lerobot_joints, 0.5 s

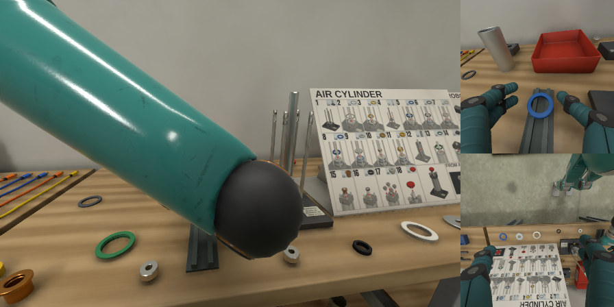R joints 19 143 -4 106 -37 85 102, 306 -392 362, 2 0 -100, 0 100 0, 126, tips 0 -75 146, 12 74 147, -12 74 147. L joints 97 15 -109 97 -148 93 30, 520 -5 50, 86 20 -46, 13 -97 -19, 60, tips 0 40 145, 12 -38 146, -12 -38 146. Torso joints 487. Base. Head -9 17. Camera 200 -14 240, 94 -14 -30, -15 -99 0
{"right_j1.pos": 18.6, "right_j2.pos": 143.4, "right_j3.pos": -3.5, "right_j4.pos": 105.6, "right_j5.pos": -36.8, "right_j6.pos": 85.3, "right_j7.pos": 101.9, "right_grip.pos": 100, "right_thumb_x.pos": 0.0, "right_thumb_y.pos": -74.9, "right_thumb_z.pos": 145.6, "right_index_x.pos": 11.5, "right_index_y.pos": 73.6, "right_index_z.pos": 146.7, "right_middle_x.pos": -11.5, "right_middle_y.pos": 73.6, "right_middle_z.pos": 146.7, "left_j1.pos": 97.5, "left_j2.pos": 15.3, "left_j3.pos": -108.6, "left_j4.pos": 97.3, "left_j5.pos": -148.2, "left_j6.pos": 92.9, "left_j7.pos": 30.5, "left_grip.pos": 48, "left_thumb_x.pos": 0.0, "left_thumb_y.pos": 39.6, "left_thumb_z.pos": 145.4, "left_index_x.pos": 11.5, "left_index_y.pos": -37.8, "left_index_z.pos": 146.2, "left_middle_x.pos": -11.5, "left_middle_y.pos": -37.9, "left_middle_z.pos": 146.3, "t1.pos": 487.2, "forward.pos": 0.0, "left.pos": 0.0, "turn_left.pos": 0.0, "pan.pos": -8.6, "tilt.pos": 17.2}

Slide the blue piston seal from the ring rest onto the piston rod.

{"right_j1.pos": 18.6, "right_j2.pos": 143.4, "right_j3.pos": -3.5, "right_j4.pos": 105.6, "right_j5.pos": -36.8, "right_j6.pos": 85.3, "right_j7.pos": 101.9, "right_grip.pos": 100, "right_thumb_x.pos": 0.0, "right_thumb_y.pos": -74.9, "right_thumb_z.pos": 145.6, "right_index_x.pos": 11.5, "right_index_y.pos": 73.6, "right_index_z.pos": 146.8, "right_middle_x.pos": -11.5, "right_middle_y.pos": 73.6, "right_middle_z.pos": 146.8, "left_j1.pos": 95.9, "left_j2.pos": 14.0, "left_j3.pos": -109.4, "left_j4.pos": 94.4, "left_j5.pos": -148.9, "left_j6.pos": 91.4, "left_j7.pos": 30.3, "left_grip.pos": 48, "left_thumb_x.pos": 0.0, "left_thumb_y.pos": 39.5, "left_thumb_z.pos": 145.5, "left_index_x.pos": 11.5, "left_index_y.pos": -38.2, "left_index_z.pos": 146.3, "left_middle_x.pos": -11.5, "left_middle_y.pos": -38.3, "left_middle_z.pos": 146.4, "t1.pos": 487.1, "forward.pos": 0.1, "left.pos": -0.1, "turn_left.pos": 0.0, "pan.pos": -8.7, "tilt.pos": 17.2}
